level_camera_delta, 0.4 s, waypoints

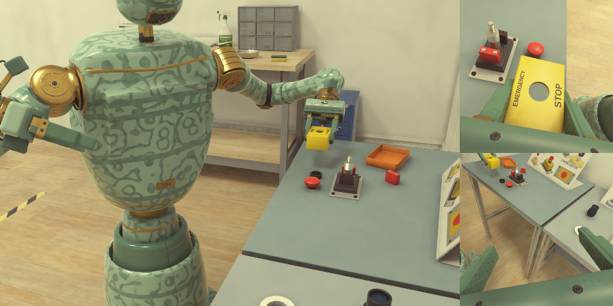R -252 245 654, 84 47 26, 45 -35 -82, 110. L 247 407 1105, -27 61 -74, -94 1 35, 58. Base. Camera 1345, -1 38 93, 100 2 0

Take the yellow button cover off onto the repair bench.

R500500500500500500500 L493555515501501501487 B500500500
